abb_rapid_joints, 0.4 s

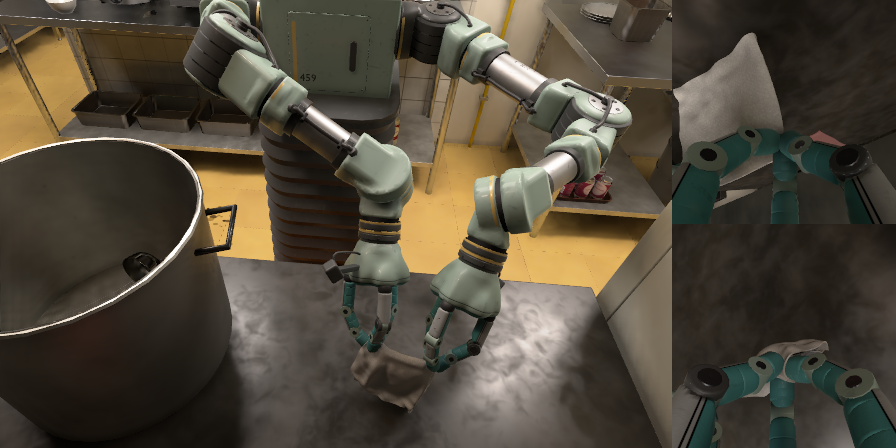R joints 104 -11 -122 72 -125 69 58, 634 120 145, 60 1 -80, -76 -30 -57, 1, tips 0 -9 147, 5 6 146, -9 4 147. L joints 81 45 -84 93 -129 67 106, 659 216 147, 53 -25 -81, 32 94 -9, 0, tips 0 4 147, 8 -7 146, -6 -3 146. Torso joints 447. Camera 960 82 693, -72 -4 -70, -9 100 3
T_ROB_R: MoveAbsJ [103.8,-11.5,-121.7,71.7,-124.9,68.5,57.8], vmax, fine, tool0;
T_ROB_R: g_MoveTo 1.2;
T_ROB_R: Set_thumb [0.0,-8.7,146.8];
T_ROB_R: Set_index [4.7,5.7,146.2];
T_ROB_R: Set_middle [-9.0,3.6,146.9];
T_ROB_L: MoveAbsJ [81.3,45.4,-83.8,92.6,-129.4,66.7,105.9], vmax, fine, tool0;
T_ROB_L: g_MoveTo 0.0;
T_ROB_L: Set_thumb [0.0,4.0,147.0];
T_ROB_L: Set_index [8.2,-6.8,146.5];
T_ROB_L: Set_middle [-6.4,-2.7,146.4];
Set_torso [446.5];

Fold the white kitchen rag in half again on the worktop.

T_ROB_R: MoveAbsJ [103.5,-10.5,-122.3,71.8,-127.0,66.2,55.2], vmax, fine, tool0;
T_ROB_R: g_MoveTo 41.5;
T_ROB_R: Set_thumb [0.0,22.2,125.0];
T_ROB_R: Set_index [-28.5,-16.0,112.2];
T_ROB_R: Set_middle [27.7,-16.5,112.4];
T_ROB_L: MoveAbsJ [79.6,45.6,-82.6,94.2,-134.1,65.5,113.6], vmax, fine, tool0;
T_ROB_L: g_MoveTo 43.6;
T_ROB_L: Set_thumb [0.0,-26.5,123.6];
T_ROB_L: Set_index [-26.4,15.4,113.3];
T_ROB_L: Set_middle [28.1,16.1,112.1];
